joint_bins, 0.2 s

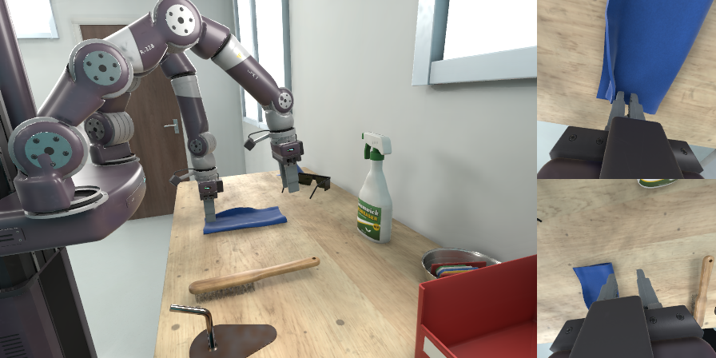R joints -15 39 9 84 -2 41 15, 539 -68 1037, 12 1 -99, 2 -100 -1, 36. L joints -28 24 32 114 -2 10 31, 320 53 930, -1 1 -100, 2 -100 -1, 11. Torso joints 786. Camera 303 -768 1274, 23 93 -28, 96 -26 -6

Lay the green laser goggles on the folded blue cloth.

145 119 130 136 131 127 109 98 139 125 129 133 134 126 111 19 128
